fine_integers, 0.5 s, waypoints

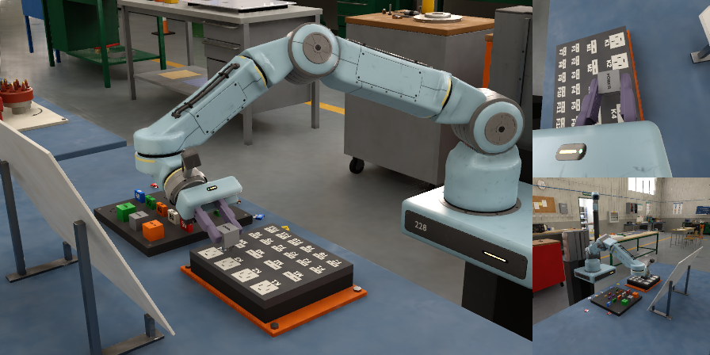R 701 -17 95, 0 87 -49, 100 -1 -2, 27. Base. Camera 1204 792 537, -56 -75 -35, -80 60 -2
70089,-1678,9531,-15900,-15602,-9022,2678,0,0,0

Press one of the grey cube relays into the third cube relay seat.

70427,-1109,8574,-15628,-15695,-9201,0,4,18,-1
